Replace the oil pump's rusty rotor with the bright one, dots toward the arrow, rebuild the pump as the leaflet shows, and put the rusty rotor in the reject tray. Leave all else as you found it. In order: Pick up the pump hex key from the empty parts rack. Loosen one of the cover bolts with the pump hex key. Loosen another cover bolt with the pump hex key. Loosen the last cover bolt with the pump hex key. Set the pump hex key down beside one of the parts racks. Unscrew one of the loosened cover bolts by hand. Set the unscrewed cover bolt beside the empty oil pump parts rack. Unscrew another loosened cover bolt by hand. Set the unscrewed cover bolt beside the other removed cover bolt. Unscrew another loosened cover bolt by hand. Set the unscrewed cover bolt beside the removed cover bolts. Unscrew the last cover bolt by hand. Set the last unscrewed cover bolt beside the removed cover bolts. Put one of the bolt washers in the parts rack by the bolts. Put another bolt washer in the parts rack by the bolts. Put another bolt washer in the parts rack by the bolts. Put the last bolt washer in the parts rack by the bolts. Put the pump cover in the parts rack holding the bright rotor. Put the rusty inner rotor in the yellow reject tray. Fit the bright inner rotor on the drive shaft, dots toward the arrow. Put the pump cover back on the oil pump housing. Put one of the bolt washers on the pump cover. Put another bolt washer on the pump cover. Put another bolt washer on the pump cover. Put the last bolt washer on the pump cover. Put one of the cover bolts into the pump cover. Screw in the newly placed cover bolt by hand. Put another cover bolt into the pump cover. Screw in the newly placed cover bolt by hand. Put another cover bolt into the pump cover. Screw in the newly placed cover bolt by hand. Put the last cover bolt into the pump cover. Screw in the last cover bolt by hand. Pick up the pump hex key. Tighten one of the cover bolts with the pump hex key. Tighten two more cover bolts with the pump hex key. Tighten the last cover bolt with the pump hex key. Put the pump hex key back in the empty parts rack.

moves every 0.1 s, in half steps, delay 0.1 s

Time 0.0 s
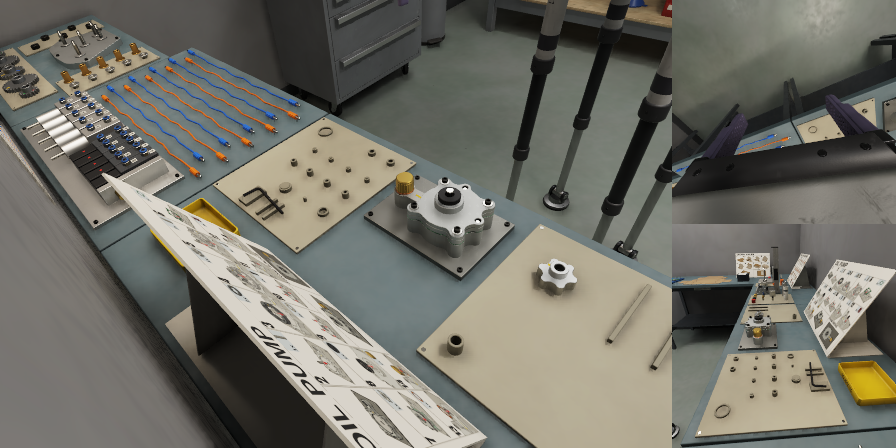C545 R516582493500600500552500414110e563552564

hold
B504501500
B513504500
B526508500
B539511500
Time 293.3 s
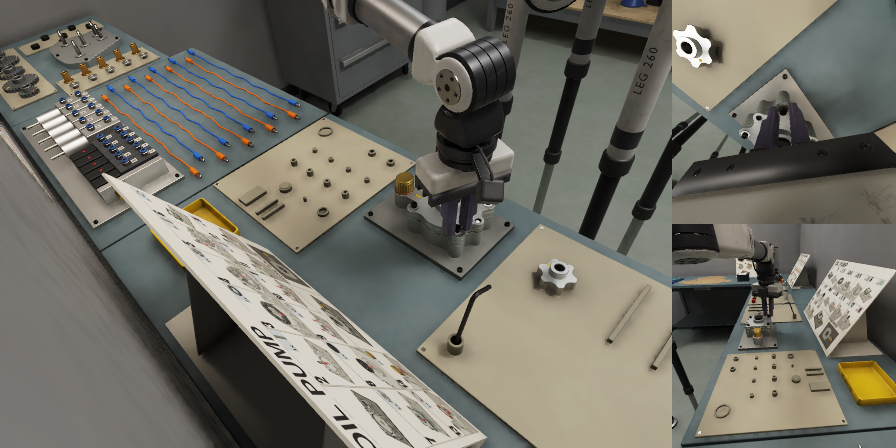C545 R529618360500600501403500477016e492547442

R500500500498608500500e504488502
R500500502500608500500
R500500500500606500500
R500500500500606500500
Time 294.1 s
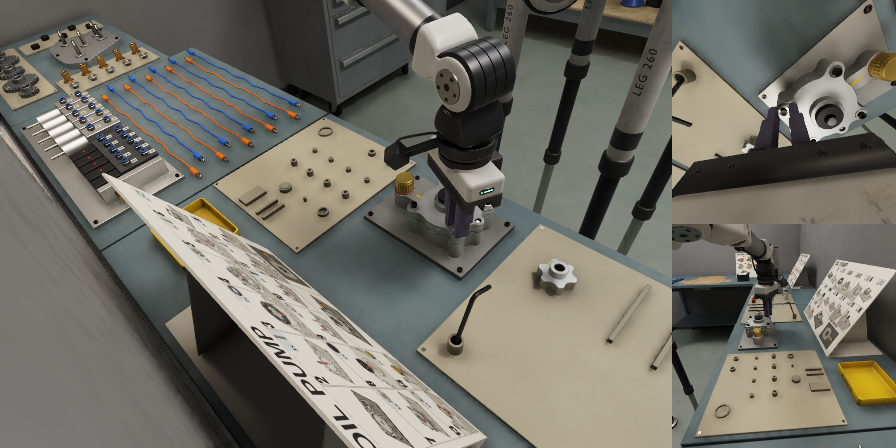C545 R529618361500600500482500598016e495538441

R500500500500592500500e494516500
R500500500500570500500
R500500500500542500500
hold
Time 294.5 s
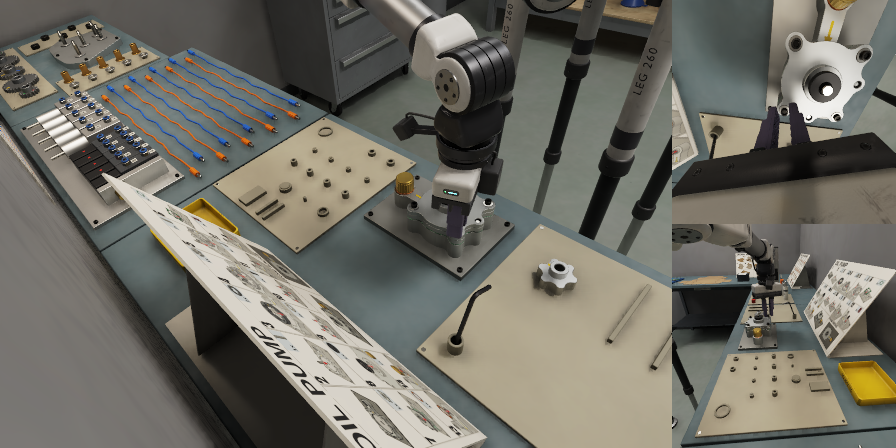C545 R529618361500600500548500588016e494539441

hold
R500500500500500500494
hold
hold
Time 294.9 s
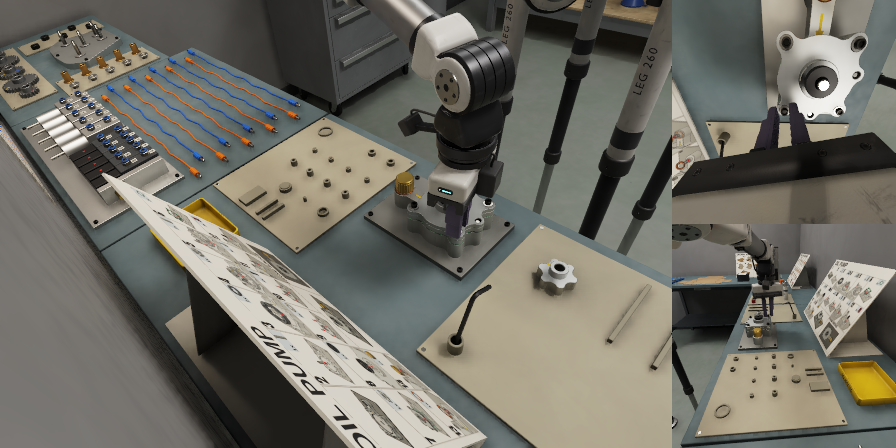C545 R530618361500600500554500584016e495538441

hold
R500500500500498500497
hold
R500500500500498500497
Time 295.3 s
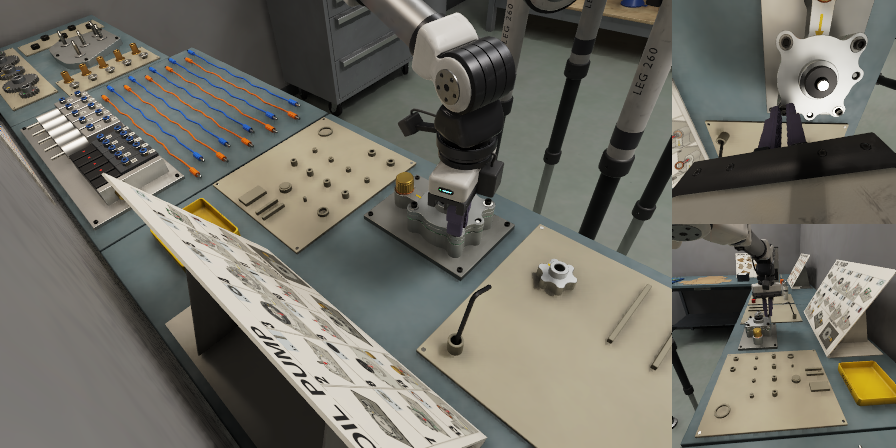C545 R530618361500600500553500584009e495538441

R500500500500480500500
R500500500500456500500
R500500500500428500500
R500500500500406500500
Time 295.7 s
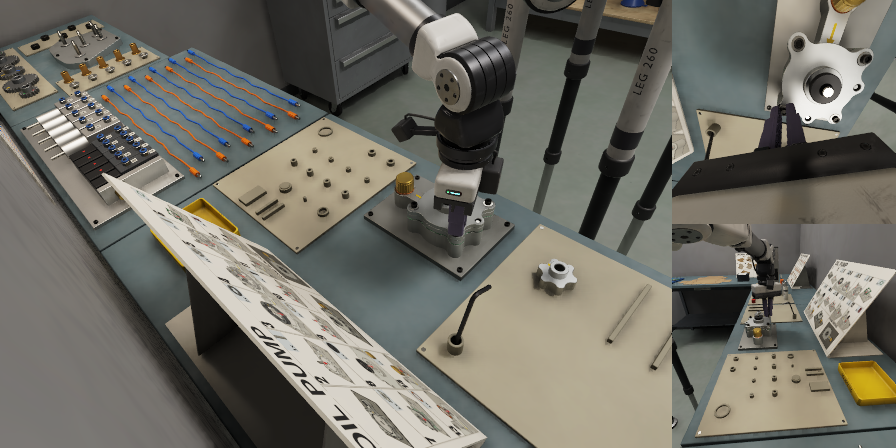C545 R530618361500600500533500595009e494539441

R500500500500396500500
R500500500500392500500e494526502
R500498500500392500500
R500498500500392500500
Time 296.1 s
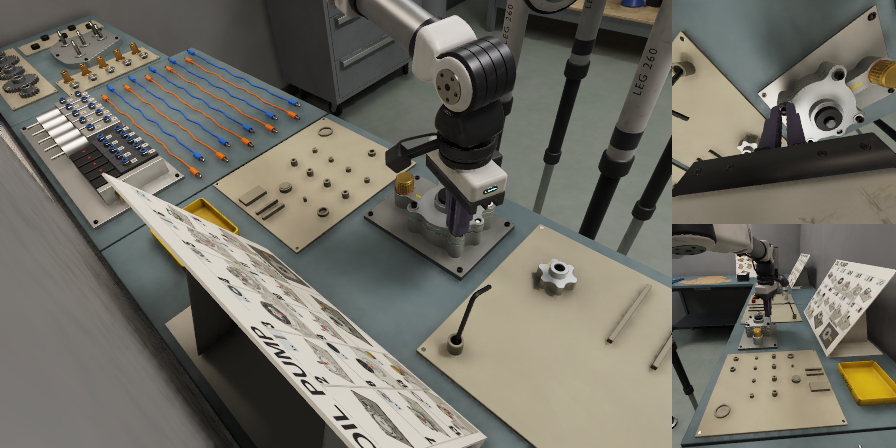C545 R530618361500600500456500590009e493544442

R500498500500392500500
R500500500500392500500
R500502500500392500500
R500500500500392500500
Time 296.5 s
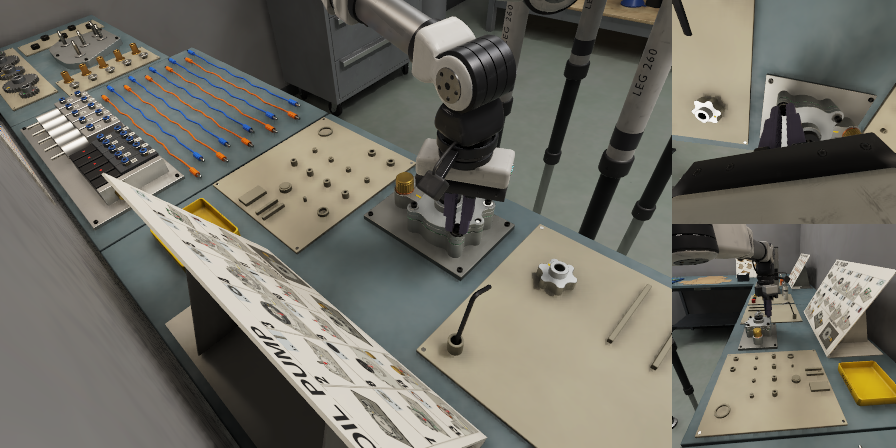C545 R530617360500600500405500530009e492548442

R500500500500394500500
R500500500500394500500
R500498500500392500500
R500498500500392500500
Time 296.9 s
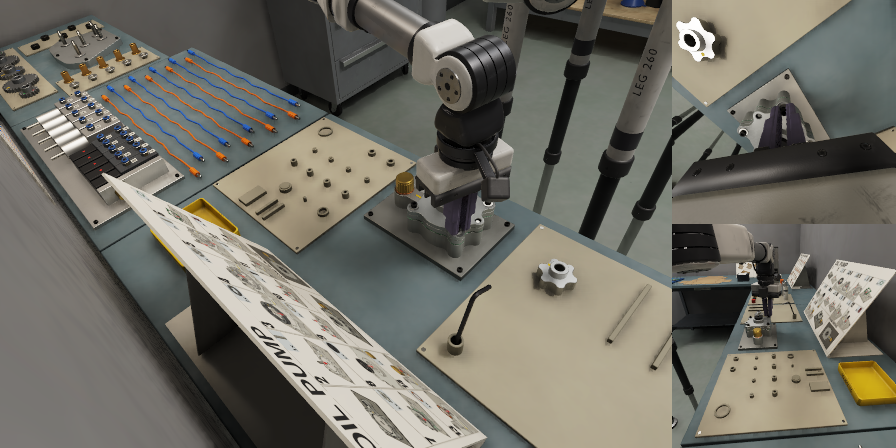C545 R530617360500600500412500452009e491551442

R500500500502392500500e498520498
R500502500502392500500
R500500500500392500500
R500498500500392500500
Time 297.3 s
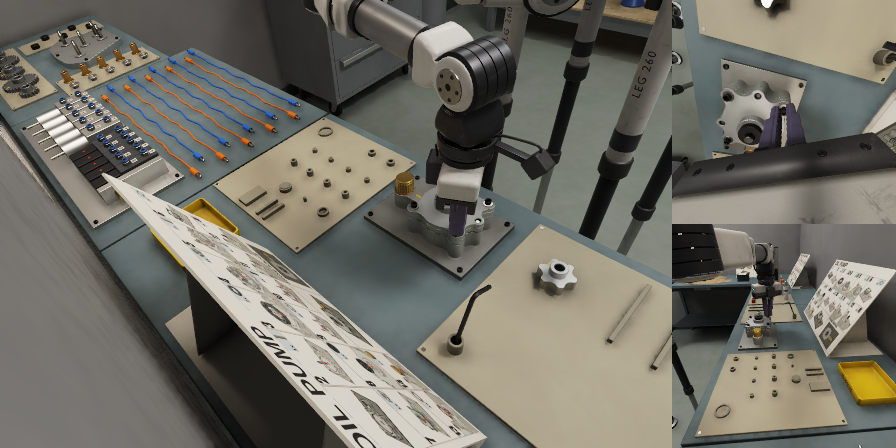C545 R530617360500600501475501403009e491555442

R500500500500392500500
R500502500500392500500
R500500500500394500500
R500498500500394500500
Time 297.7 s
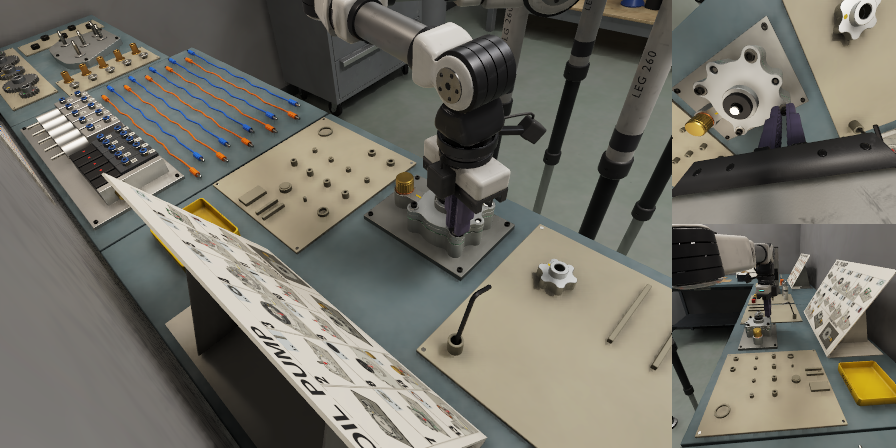C545 R530617361500600500554500416009e491557442

R500500500500392500500
R500500500502392500500
R500500500502408500500
R500498500500430500500
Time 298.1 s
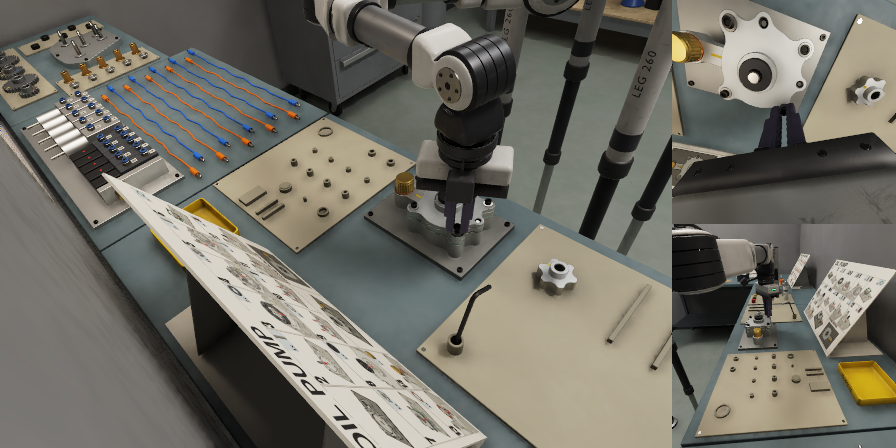C545 R530617361500600500598500479009e491559442

R500498500500460500500
R500500500500486500500
hold
R500500500500500500500
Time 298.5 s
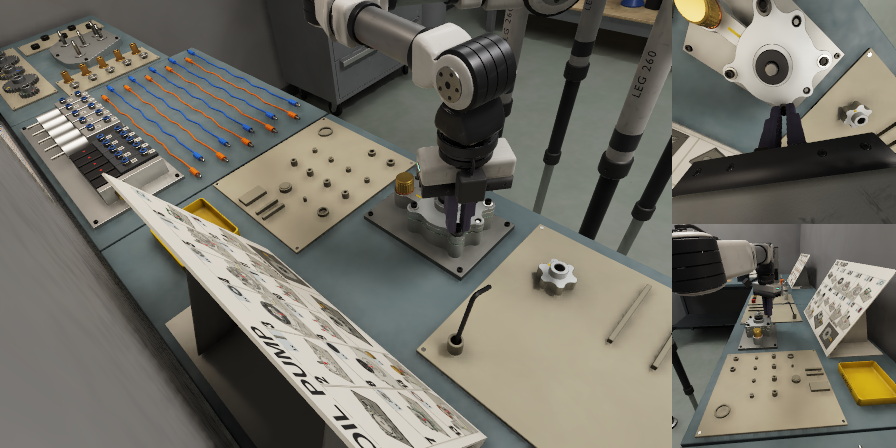C545 R530617361500600500600500504009e491560442

hold
R500498500
R500496500
R498494500
R498492500
R500490500
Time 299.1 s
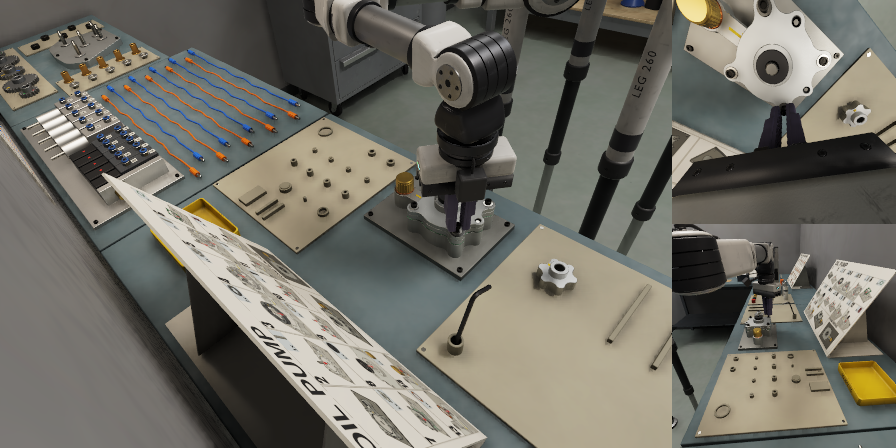C545 R530616361500600500600500504009e491560442

R500490500
R500488500
R500488500
R500488500
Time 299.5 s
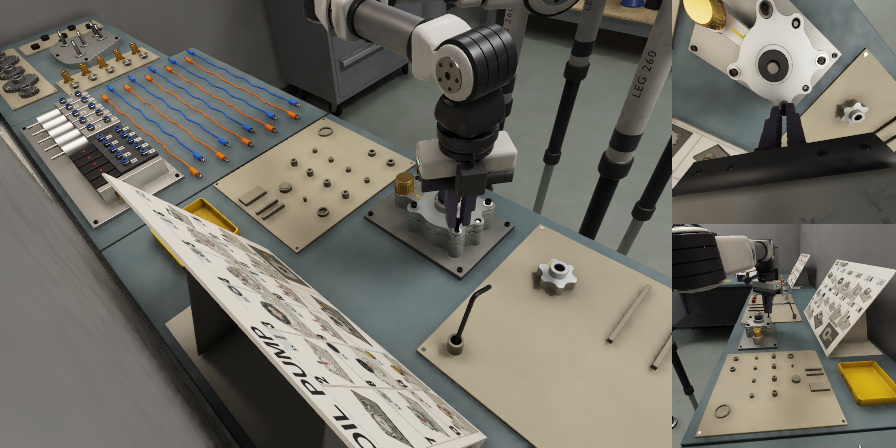C545 R530614361500600500600500504009e491558442

R500490500
R500490500
R500488498
hold
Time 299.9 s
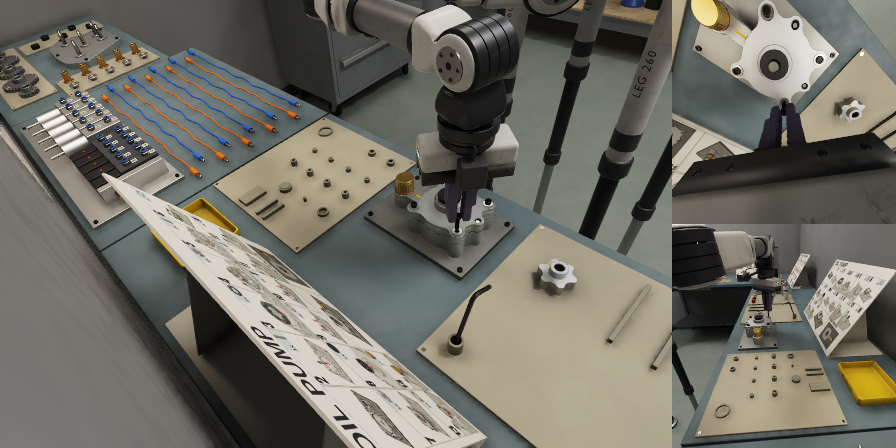C545 R530612361500600500600500504009e491557442

hold
R500500500
hold
Re500490500
R494496506500504500500
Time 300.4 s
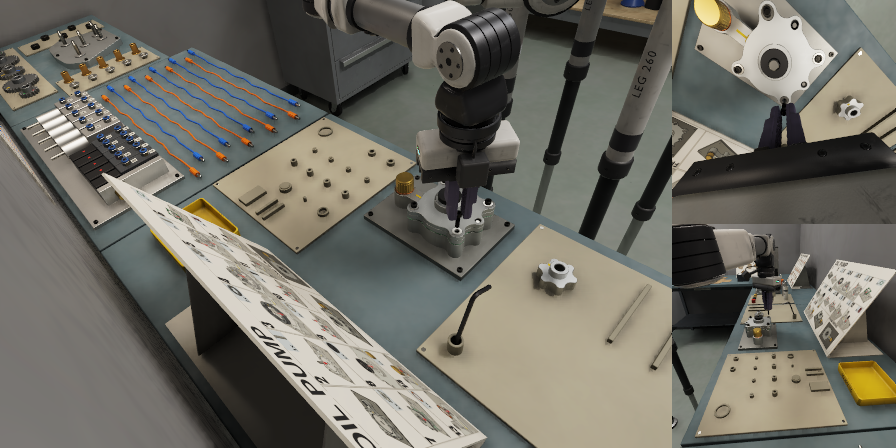C545 R530611360500600500600500504009e491557442

R487494514500512500500
R477494525500520500500
R467492533498526500500
R457496542500530500500
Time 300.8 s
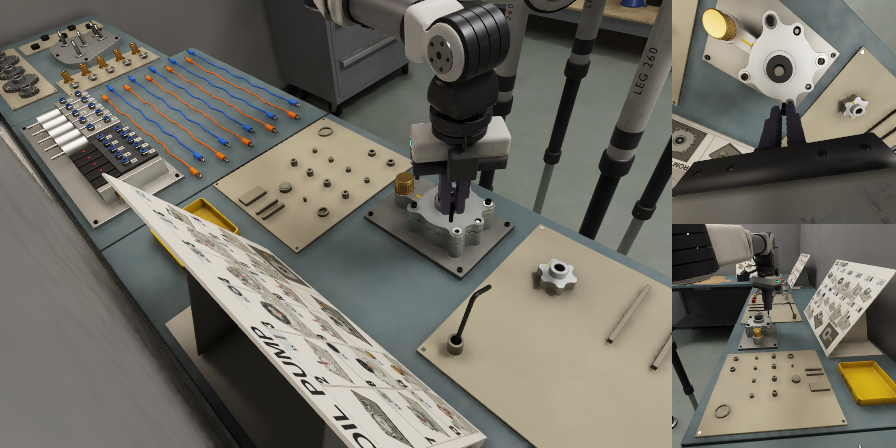C545 R527610363500600500600500496009e491555446

R452502546500534500500
R450506548500534500500
R450508550500532500500
R452506550502532500500
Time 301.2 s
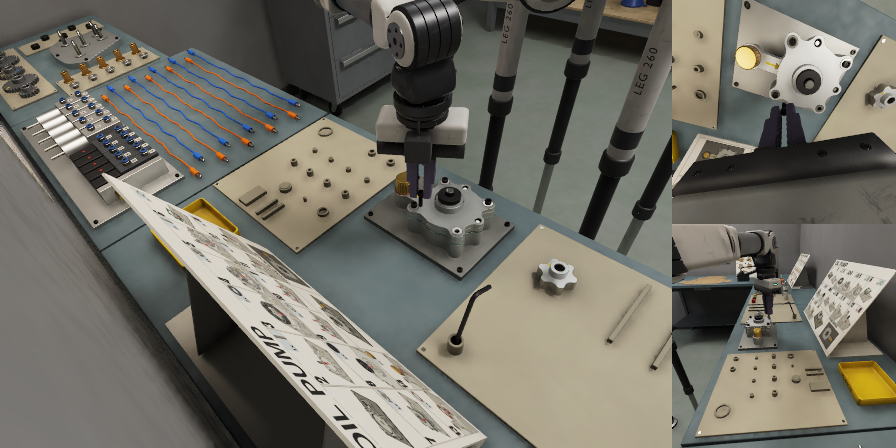C545 R517610373500600499596500472009e491555460

R452506550502534500500
R450506550500534502500
R450508548500534502500
R450508548500534500500
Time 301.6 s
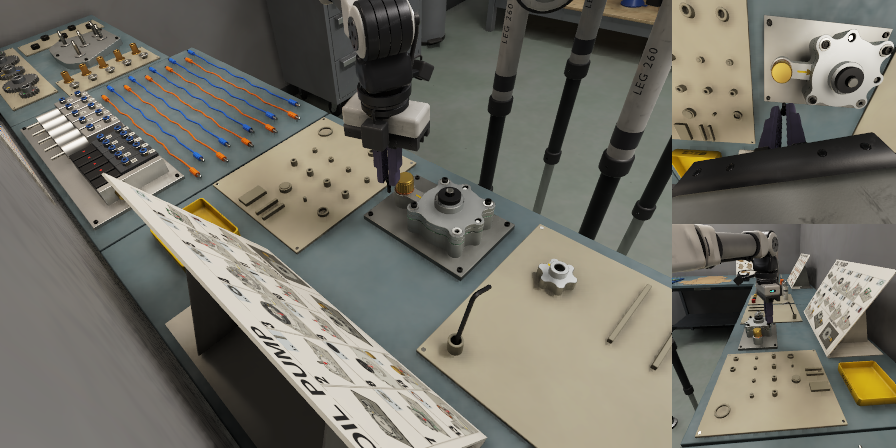C545 R506611384499600500586500449009e493555473

R450506548500532500500
R450506550500532500500
R452506550500534500500
R452508550500534500500
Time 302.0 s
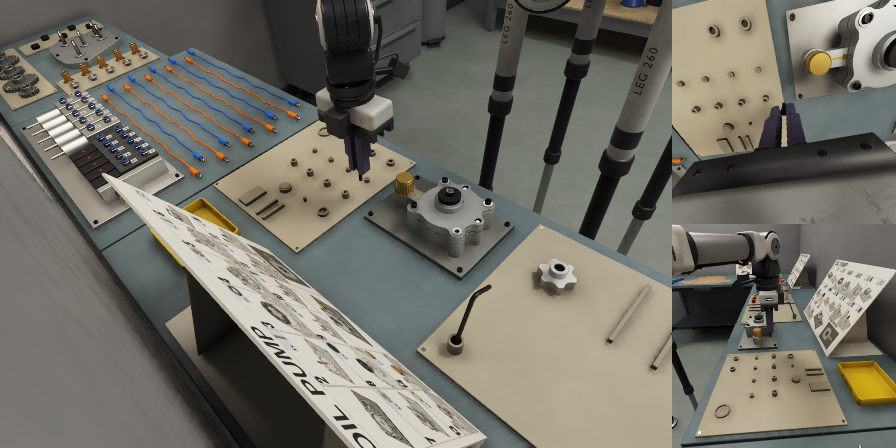C545 R495613394499600500570500429009e497556485

R450508550500532500500
R450506548502532500500
R450504548502534500500e515508531
R452506548500534500500
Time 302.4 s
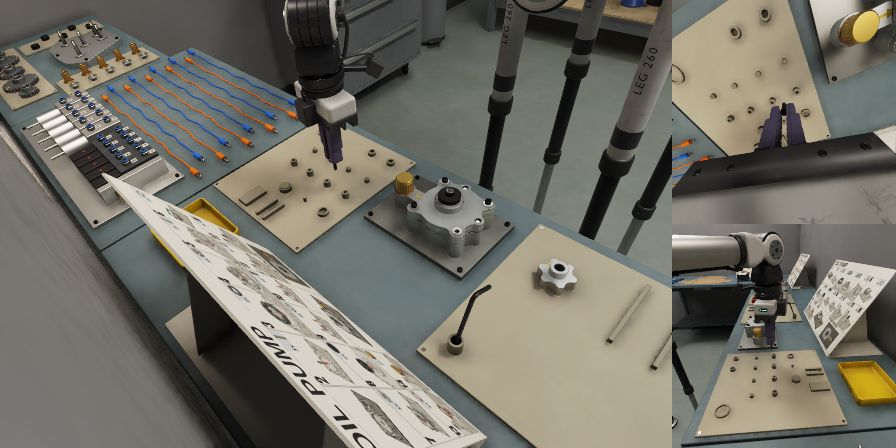C545 R484614405500600500550500413009e501556494

R452508548500534502500
R450510548500532502500
R450510550500532500500
R454516548500530500500
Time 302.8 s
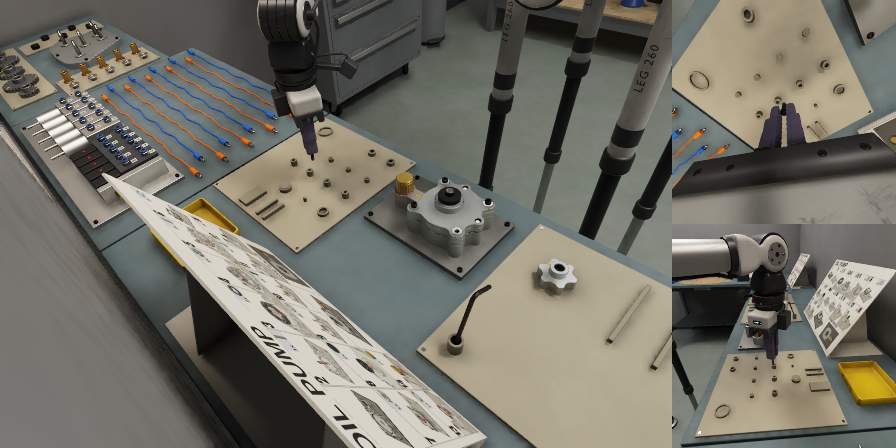C545 R473616416499600500527501404009e504558501

R461524541500528500500
R471526531500522500500
R479520525500516502500
R487512514
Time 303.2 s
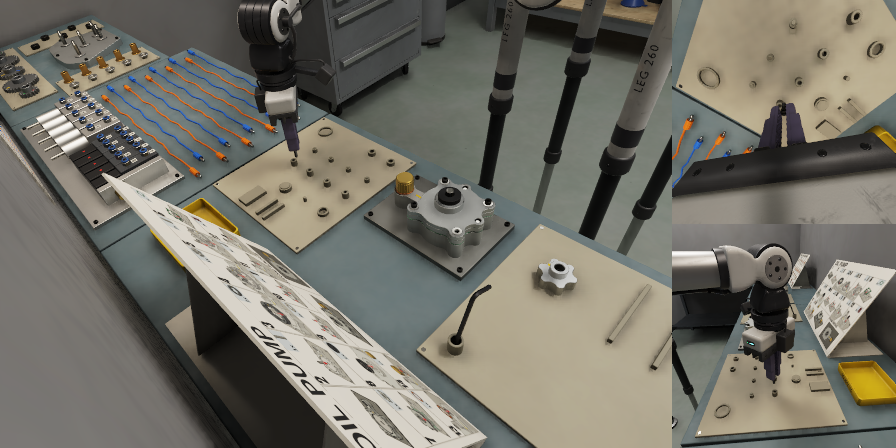C545 R465620425500600500506500400009e507560505

R496504506500502500500
hold
hold
hold
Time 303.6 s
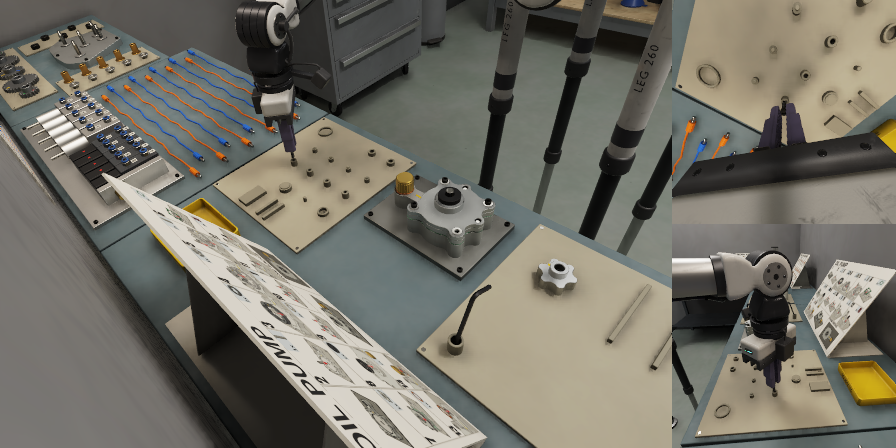C545 R463622427500600500502500400009e508561505

R498502498
R498504496
R500506496
R500506498
hold
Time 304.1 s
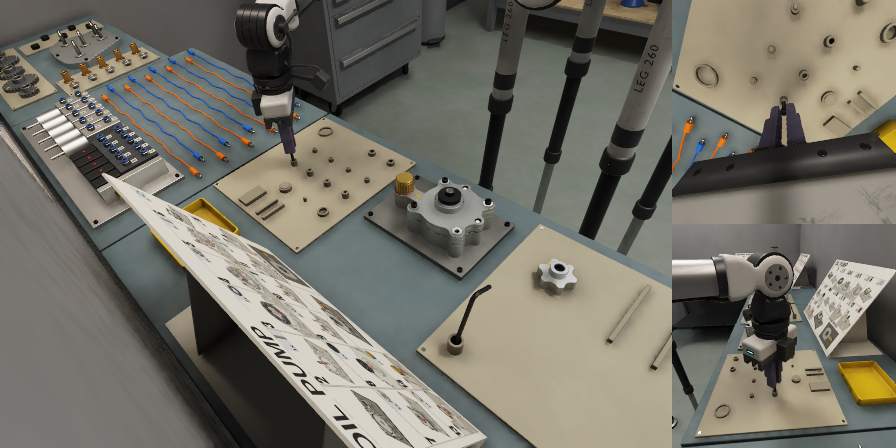C545 R463623426500600500502500400009e507561505

R500504498
R500504498
R500500500
hold
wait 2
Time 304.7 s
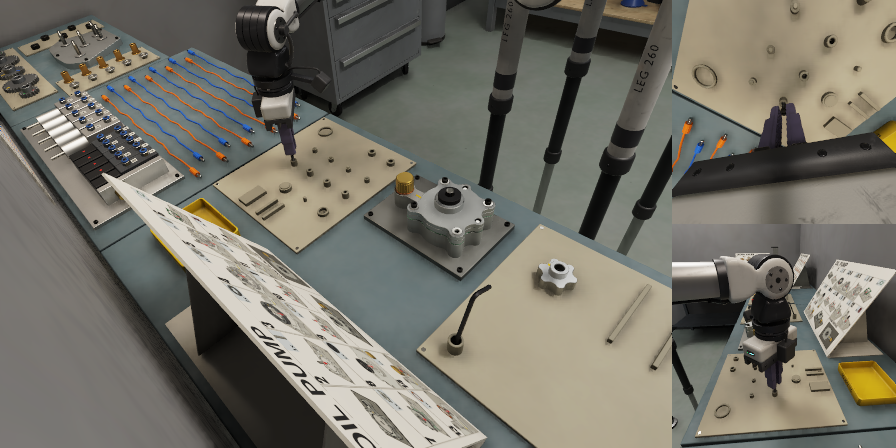C545 R463623426500600500503500400009e507562505

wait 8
R500502502
R500504502
R498504500
R500504498
hold
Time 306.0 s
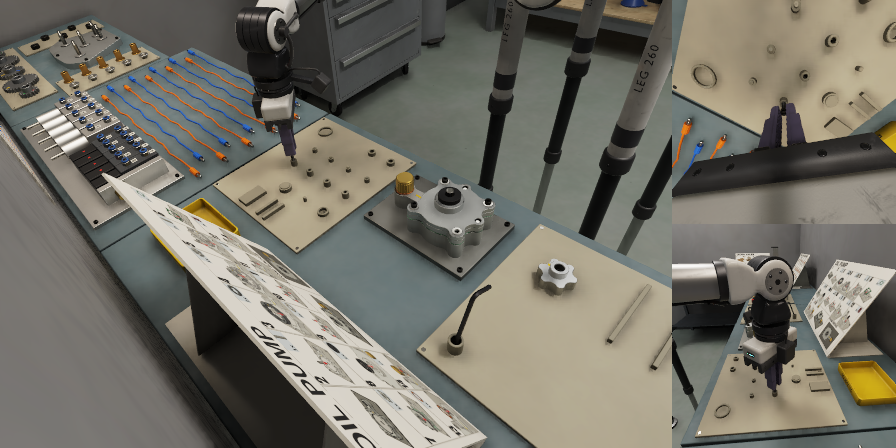C545 R463624426500600500503500400009e507562505

R500504500
hold
R500504500
R500504500
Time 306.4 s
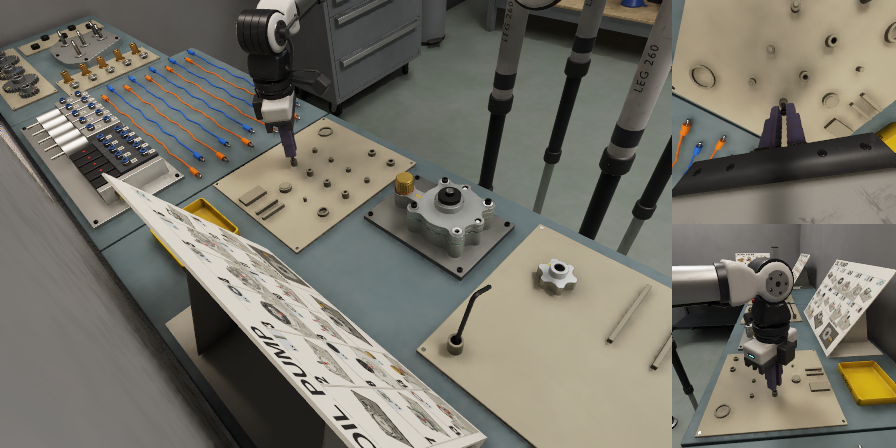C545 R463624426500600500503500400009e507562505

R500504500
R500504500
hold
R500502500
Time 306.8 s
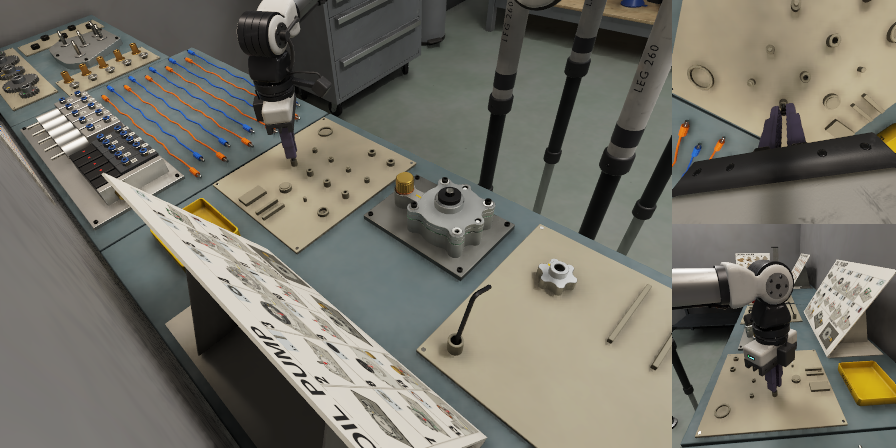C545 R463625426500600500503500400009e507563505

R500504500
hold
R500502500
R500502500
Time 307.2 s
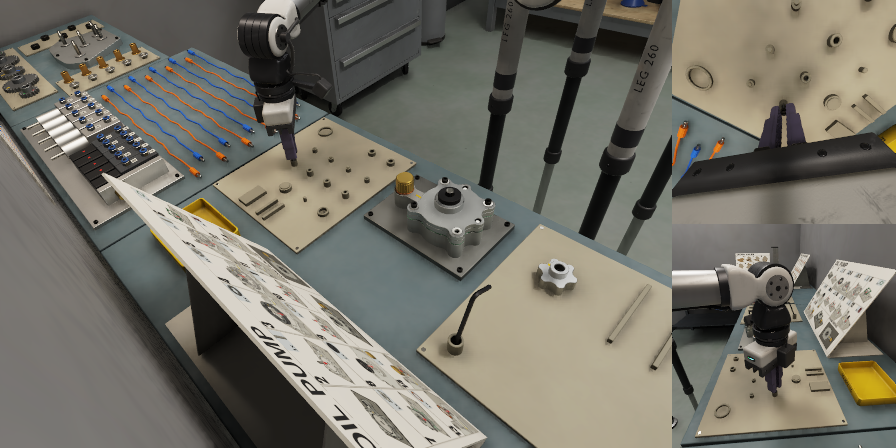C545 R463626426500600500503500400009e507563505

R500504500
R500504500
R500500500
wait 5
R500500500500500500509
hold
hold
hold
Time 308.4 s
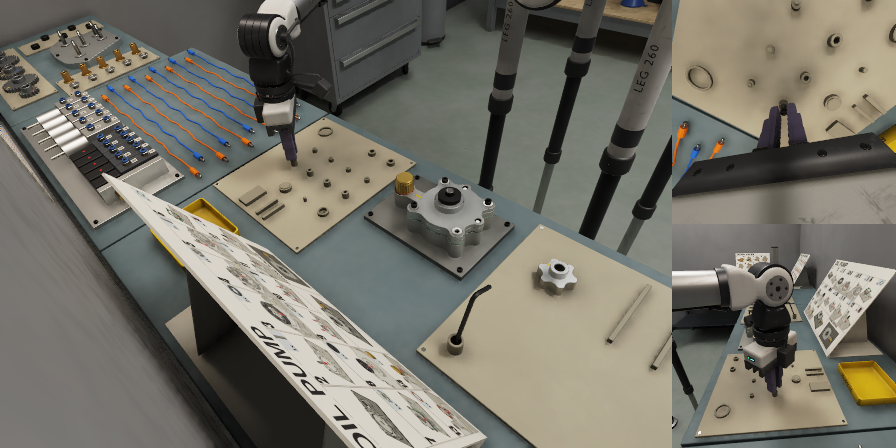C545 R463626426500600500503500400018e507563505

hold
hold
R500484500
R504468498500502500500
R522462489500510500500
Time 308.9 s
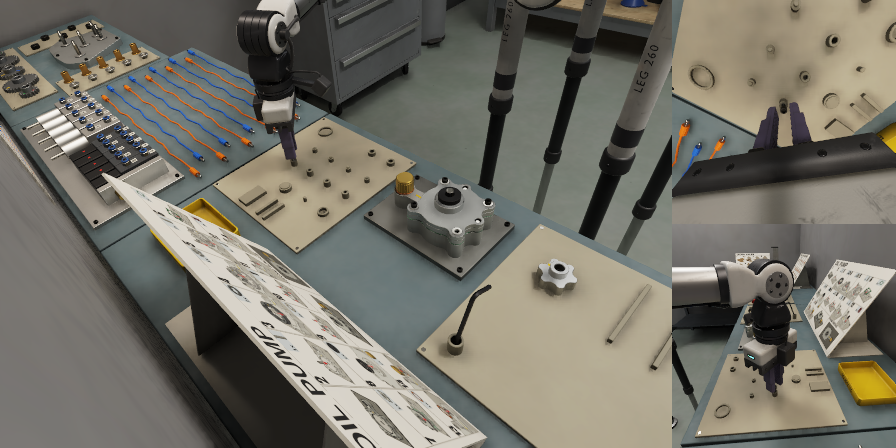C545 R463624426499600500502500400018e507562505

R541466478500520500500
R559474468500528500500
R569480463500532500500
R573484463500534498500
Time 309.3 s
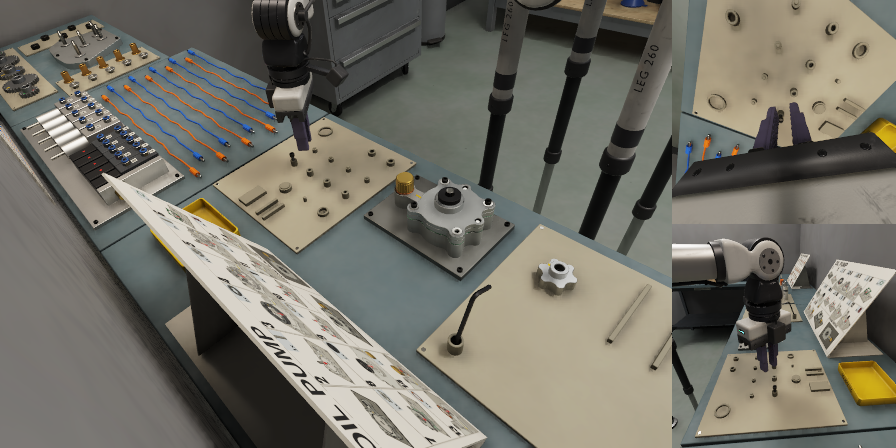C545 R473617421499600500486500401018e507558505

R571486463500534498500
R569488461500534500500
R571486461500534500500
R573486459500534498500
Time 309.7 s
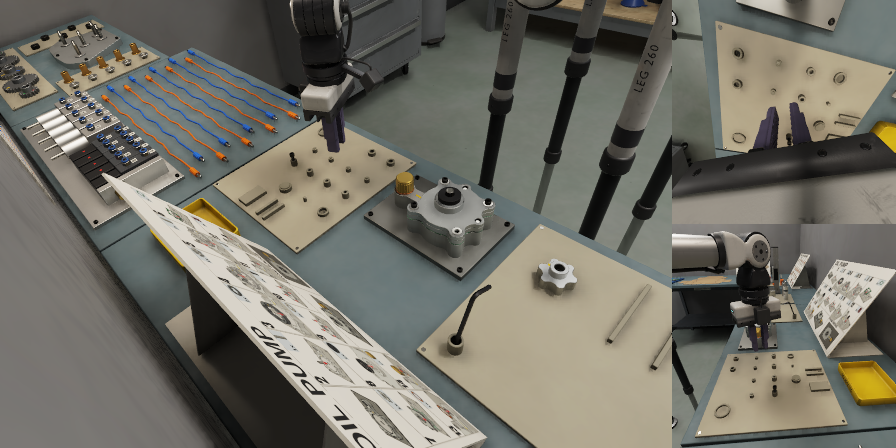C545 R489614413499600501461500408018e506555502

R572488457500534498500
R572488457498534500500
R570486457498534500500
R571484459500534498500
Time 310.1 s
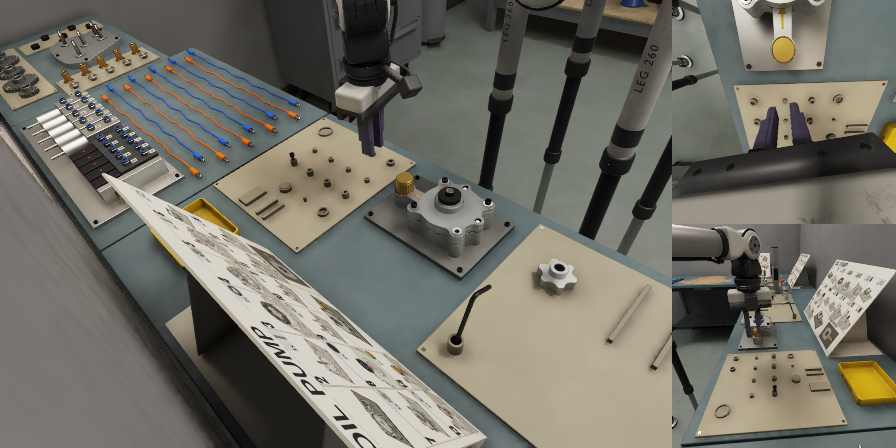C545 R504611403499600500439500421018e502551495

R572486457500534498500
R572494451500534500500e476486435
R572504445500534500500
R572508439500534498500
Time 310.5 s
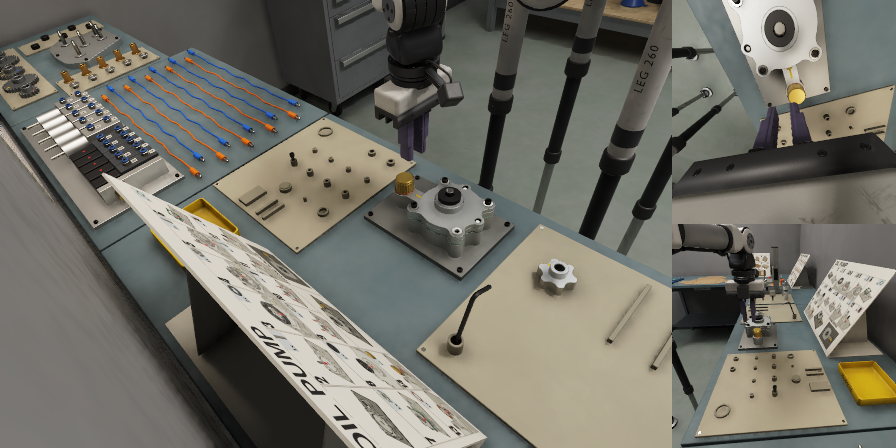C545 R520609393500600500421500439018e497546483

R572508439500534498500
R572510441498534500500
R568512445498534500500
R558514452500530500500
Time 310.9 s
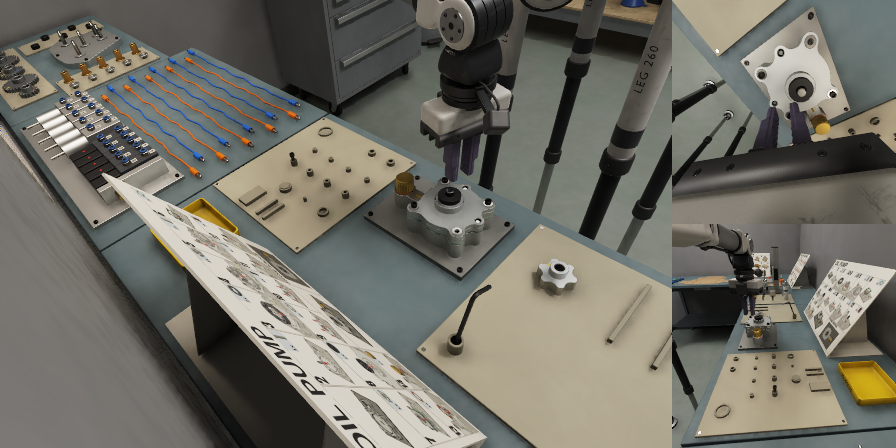C545 R536611380500600500408500461018e493543462

R547518460500526500500
R527522475498522500500
R508522492498516500500
R500514500500508498500
